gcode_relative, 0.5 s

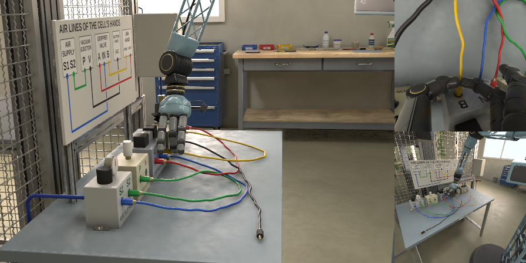R 742 -124 56, 8 35 -93, 21 91 36, 0, tips 0 -12 160, 30 94 176, 0 10 162, -30 95 176. Base. Camera 873 1393 493, -13 -96 -24, -99 14 -2

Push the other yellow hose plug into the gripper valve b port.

G91 G1 X3.4 Y-1.3 Z-0.2 A0.0 B0.0 C0.0 S16.7
M100 (thumb) 0.0 -31.8 14.8
M100 (index) 0.0 27.0 -15.6
M100 (middle) 0.0 42.6 24.8
M100 (ring) 0.0 27.9 -16.8
M100 (base) -0.4 0.0 0.0
